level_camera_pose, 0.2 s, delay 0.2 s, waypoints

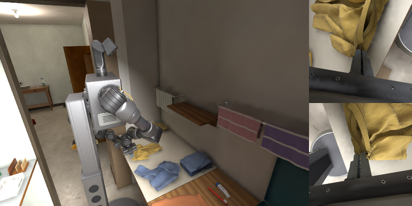R -227 830 1058, 9 96 27, 90 -20 40, 3. L -289 829 1175, 57 80 18, -69 59 -42, 2. Base. Camera 874, -2 33 94, 100 5 0
R443708514509596527590480540003 L428707544557580518431559458002 B500500500

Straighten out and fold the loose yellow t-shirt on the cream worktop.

R439711513508596526590482540000 L424711542556581518430557458000
